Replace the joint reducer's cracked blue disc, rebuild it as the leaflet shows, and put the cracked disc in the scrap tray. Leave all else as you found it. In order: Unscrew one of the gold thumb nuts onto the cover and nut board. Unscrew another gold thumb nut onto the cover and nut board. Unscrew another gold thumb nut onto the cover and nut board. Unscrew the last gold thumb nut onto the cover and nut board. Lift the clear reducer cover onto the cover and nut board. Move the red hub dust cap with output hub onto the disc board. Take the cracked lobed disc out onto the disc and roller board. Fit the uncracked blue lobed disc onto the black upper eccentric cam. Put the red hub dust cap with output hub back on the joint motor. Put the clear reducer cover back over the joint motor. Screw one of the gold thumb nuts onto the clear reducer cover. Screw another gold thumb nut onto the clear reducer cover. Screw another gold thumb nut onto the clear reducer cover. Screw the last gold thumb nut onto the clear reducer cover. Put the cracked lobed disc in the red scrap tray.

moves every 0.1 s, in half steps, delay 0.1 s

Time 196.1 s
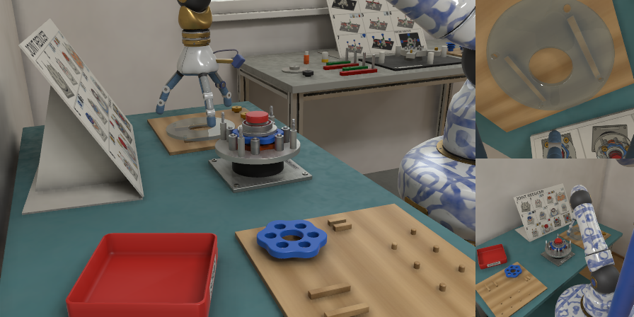C521 R478575522500600500434500425142t500410642i578545642m422545642e543490477

R541410430t500508502i488493502m511493502
R547422417t500506501i489494501m510494501
R553446404t500504500i490494500m510494500
R559468393t500505500i490494500m510495500
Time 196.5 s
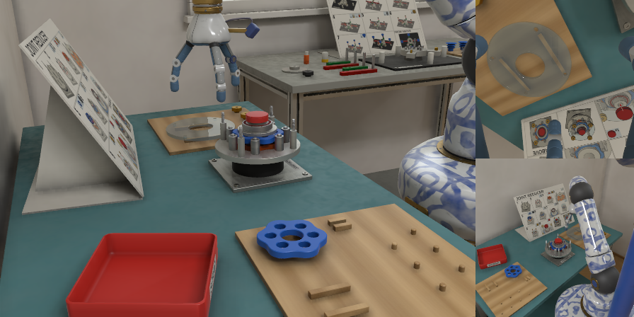C521 R486558508499600500434500425134t500422647i564537647m436537647e555476468

R561482389t500508500i490494500m510495500
R564490390t500509500i490494500m510495500e578460463
R561494397t500509500i490494500m510494500
R550498410t500509500i490494500m510494500
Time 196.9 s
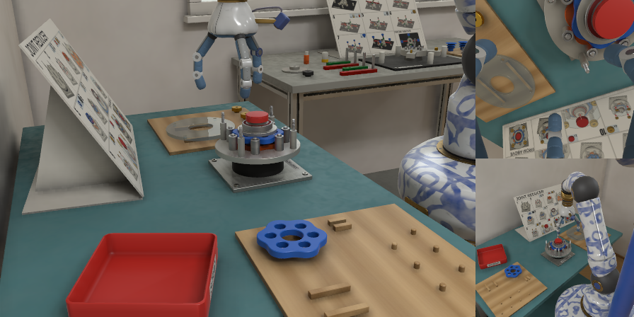C521 R499553485499600501434500425110t500431647i552530647m448531647e573465459

R535508434t500509500i490494500m510494500
R522514460t500509500i490494500m510494500
R510512482t500509500i490494500m510494500
Rt500509500i491495500m509494500
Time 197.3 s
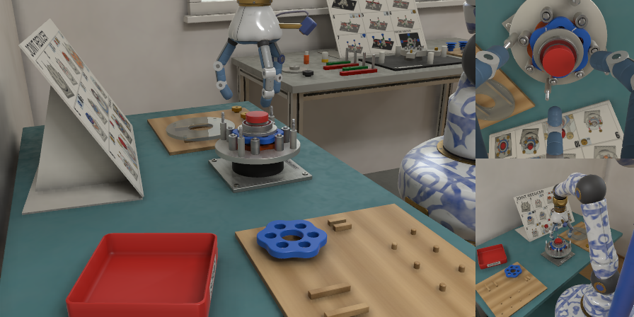C521 R507554471499600501434500425084t500442647i540523647m460524647e582461457

Rt500509500i495498500m505497500
Rt500510500i497498500m504498500
Rt500512500
Rt500502499i496497499m504498499
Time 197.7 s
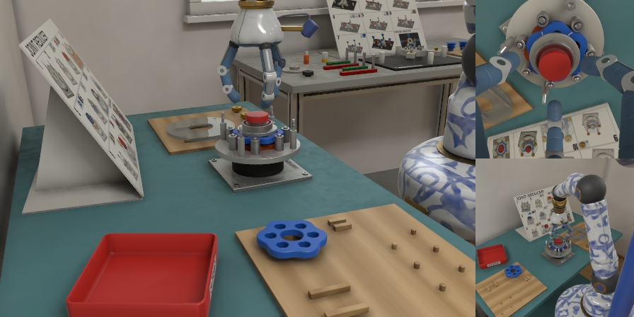C521 R508555470500600500434500425065t500454647i532519647m468519647e582461457

R500500500t500502500i499500500m501500500
R500512500t500502500i499500500m501500500
R500526500t500511498i491495497m509495497
R500530500t500502500i501500500m499500500
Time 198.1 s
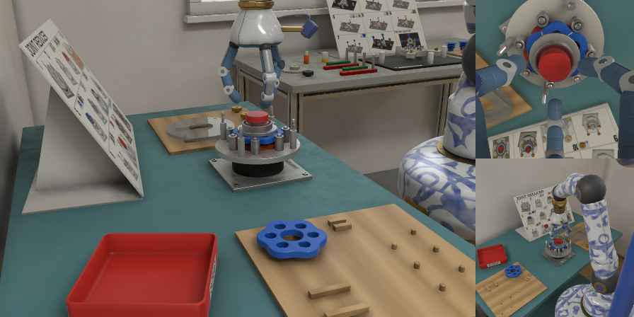C521 R508556470500600500434500425058t500460647i530518647m470518647e582461457

R500526500t500501500
R502522499
R500520500
R500512500i501501500
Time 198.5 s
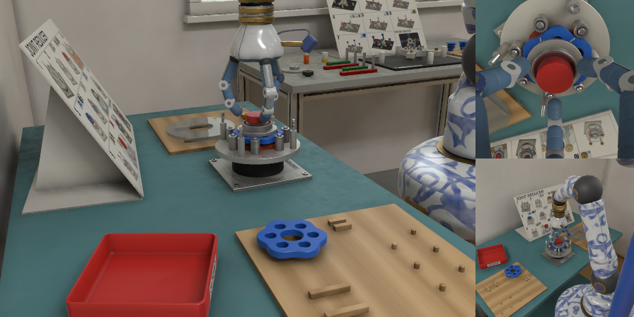C521 R508562470500600500434500425055t500464647i530517646m470517647e579462456

R500504500
hold
hold
Rt500505500i496498500m504498500
hold
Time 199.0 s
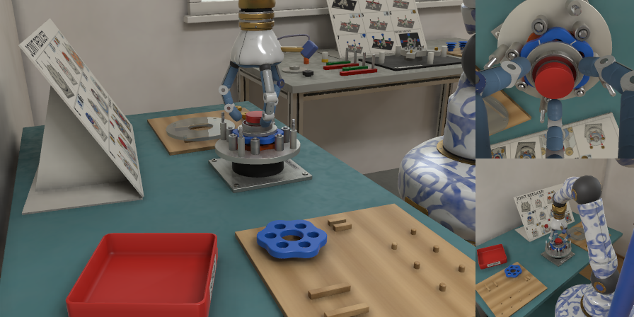C521 R508563470500600500434500425056t500464647i531518646m469518647e579463456

Rt500505500i496498500m504497500
Rt500505500i496498500m504497500
Rt500505500i496498500m504497500
Rt500505500i496498500m504498500
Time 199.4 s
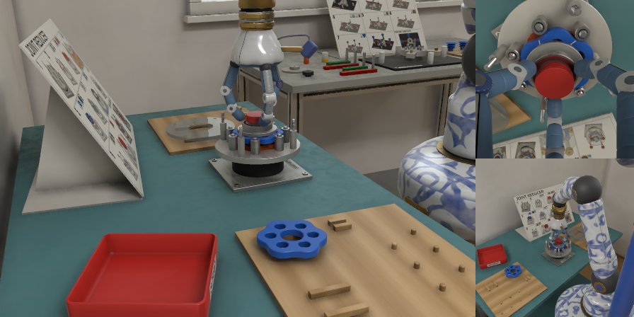C521 R508563470500600500434500425043t500471647i526515646m474514647e579463456

Rt500505500i496497500m505498500
Rt500500499i496497500m501500500
Rt500502499i499499499m502499499
Rt500507498i493496497m508495497
Rt500511497i490494496m512493495
Ri490494496
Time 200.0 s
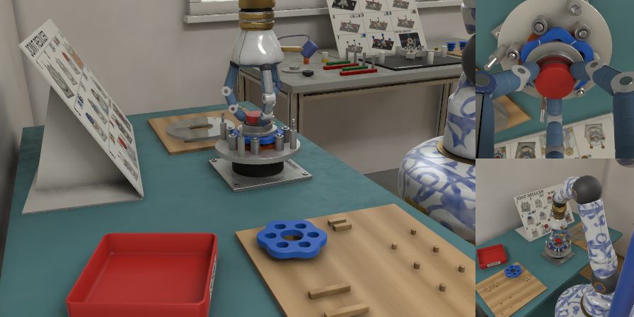C521 R508563470500600500434500425036t500475647i523513646m477513647e579463456

Rt500509497i490494496
R500498500
R500494500
R500490500
R500486500
R500482500
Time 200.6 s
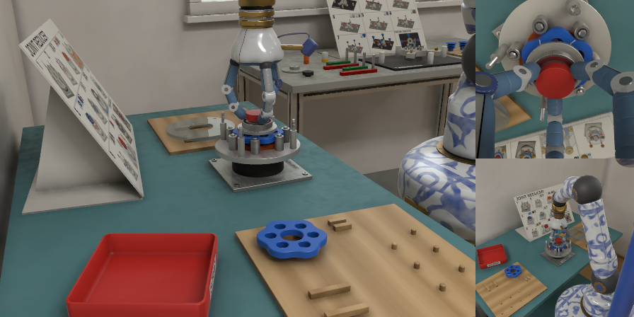C521 R508562470500600500434500425036t500475647i523513646m477513647e579463456

R500478500
R500476500t500510496i488494495m512492494
R500474500t500511496i487493494m514491494
R500472500t500512495i485492493m515491493
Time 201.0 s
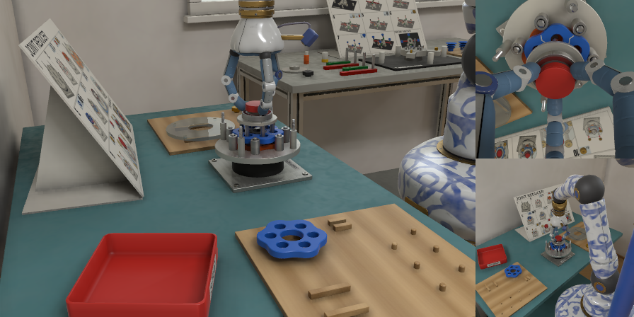C521 R508558470500600500434500425036t500475647i523513646m478513646e581462457

R500476500
R500486500
hold
hold
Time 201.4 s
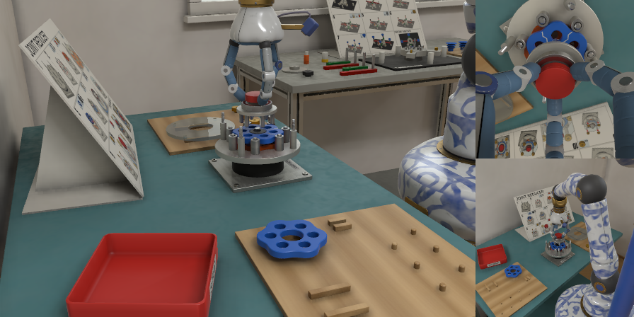C521 R508554470500600500434500425035t500475646i522514646m477513646e582461458

R502478496
R507458484
R519454451
R530462416
R537476393
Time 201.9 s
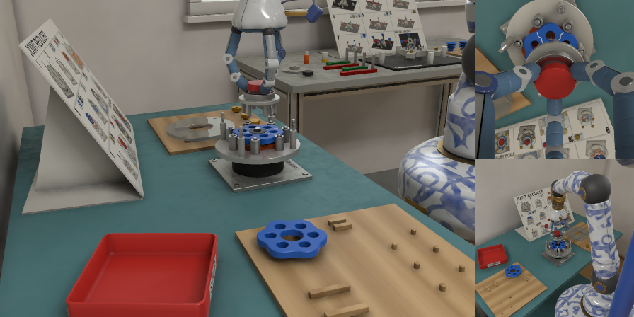C521 R510548465500600500434500425035t500475646i522514646m477513646e587460459

R542492382
R542510382
R542520382497500499500
R542530382
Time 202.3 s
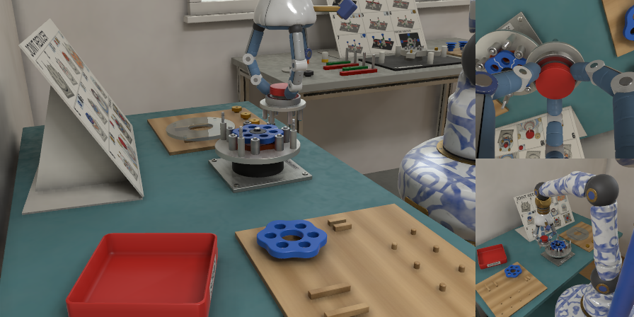C521 R518546441500600501434501425035t500475646i522514646m477513646e594458458

R543538387
R541546388
R539548389i486491494
R539548389e490516442
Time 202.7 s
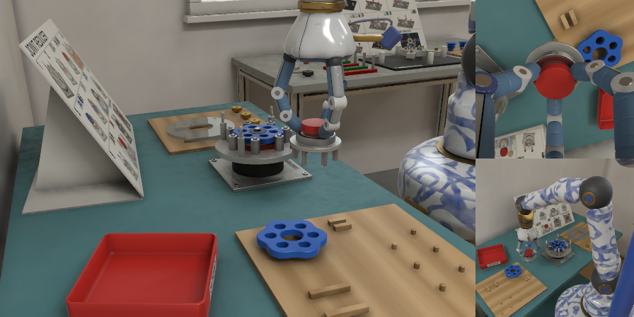C521 R527554416500600501434500425035t500475646i522514646m477513646e593459452

R541548390
R534554404
R526560428
R516554457
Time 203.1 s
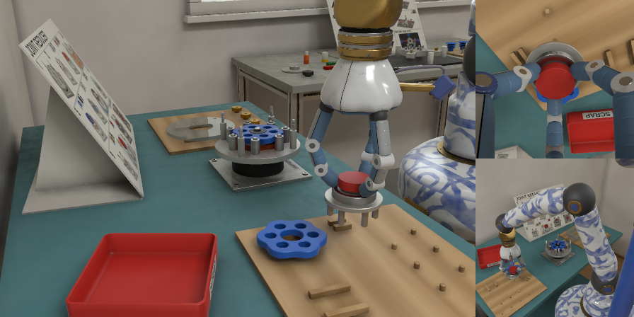C521 R536565394500600501434501425035t500475646i522513646m478513646e591463439

R507542481
R501530494
R498522501
R498512501
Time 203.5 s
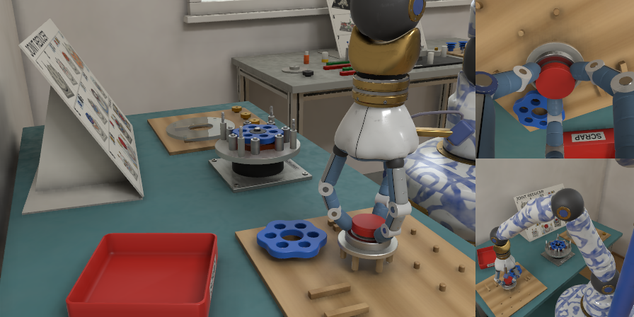C521 R538575388500600501434500425035t500475646i522513646m478513646e588466432

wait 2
Rt500506498i492496497m508496497
Rt500501500i499500500m501500500
Rt500499500i501500500m499500500
Rt500499500i502501500m499501500
R499502503t500498500i502501500m498501500
R499498503t500498500i503501500
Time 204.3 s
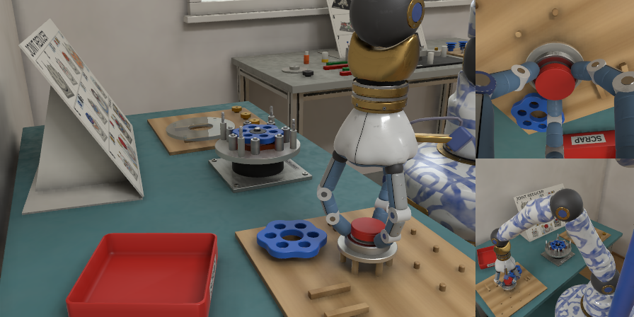C521 R538576388499600500434500425039t500473646i524514646m476514646e588467432

R499492503t500491500i508504500m492505500
R498484501i506503500m494504500
R500476500
R500474500
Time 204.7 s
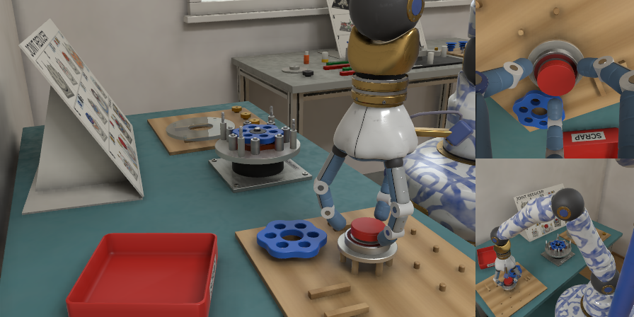C521 R538574388500600500434500425054t500465647i530517646m470518646e588466433

R500476500
R500480500
R500488500
hold
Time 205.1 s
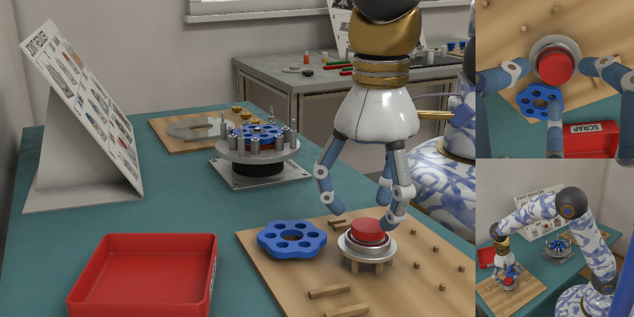C521 R538569388500600500434500425056t500464647i531518646m469518646e590465435

hold
hold
R494490518t500505500i496498500m504498500
R486478539
R474470572t500505500m504498500
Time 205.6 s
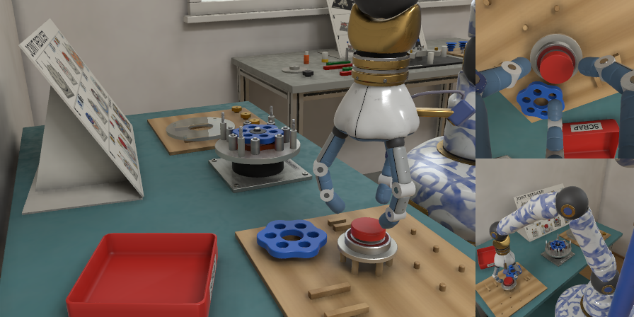C521 R537568389500600500434500425054t500465647i530517646m470518646e590464436

R464470598t500505500i497498500m503498500
R458470615i497498500m503498500
R458470618t500500501i499500500m500499500
R456470619t500503499i496498499m504497499
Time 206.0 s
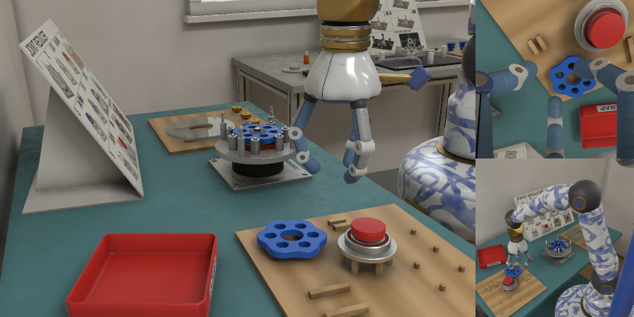C521 R530562408500600499434499425043t500472646i526515646m474515646e591461447

R455472622t500501500i499500501m501499501
R455478622t500504499i497498500m503498500
R455482624t500507498i492495497m508496497
R456490623t500499500i500499500m500501500
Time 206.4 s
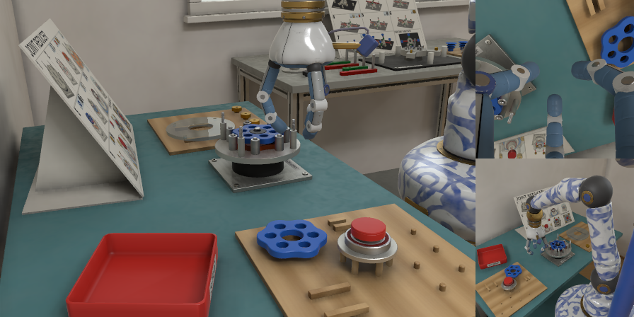C521 R521556434500600499434499425038t500474646i524514646m476513647e592459455

R457498621503500501500i502501501m498501501
R459506612m496502502
R463512600e460512496
R475522570
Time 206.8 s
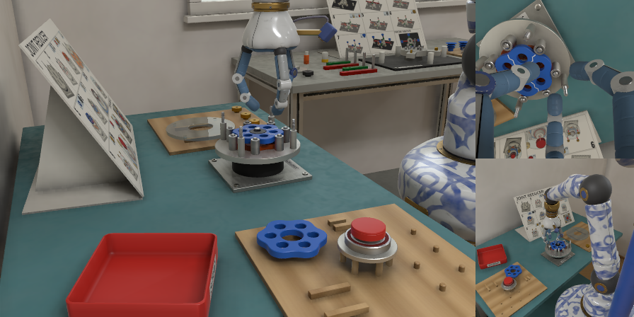C521 R512555459500600499434499424037t500473646i523513646m477513646e586460458

R487526536
R495518515
hold
hold
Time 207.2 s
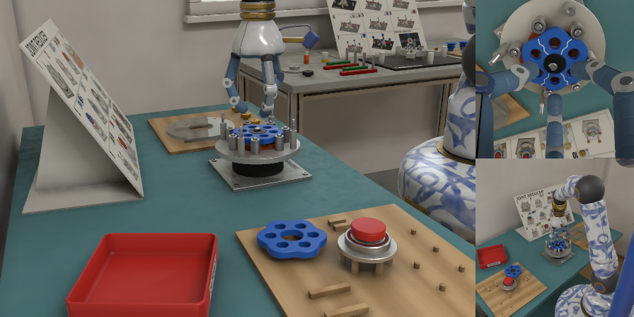C521 R508560469500600499434500425038t500473646i524513647m477513647e581462457

hold
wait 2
R499500498
hold
hold
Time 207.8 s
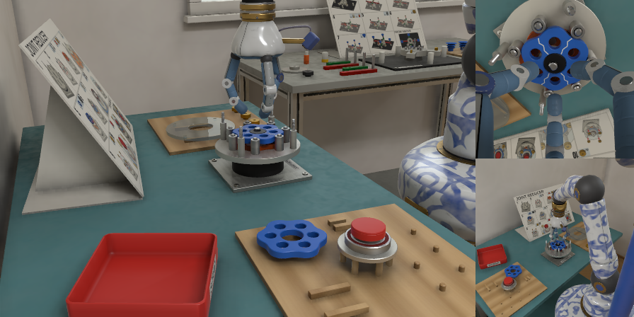C521 R508560469500600500434500425038t500473646i524513647m477513647e581462457

hold
R500518500
R500536500
R500538500500498500500
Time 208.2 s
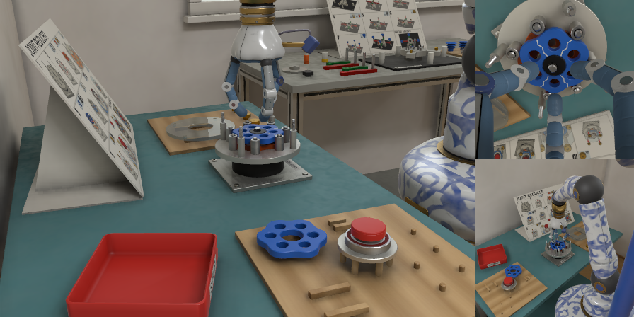C521 R508563469500600500434500425038t500473646i524513647m477513647e580462456

R503532501
R500526500
R500520500
R500512500
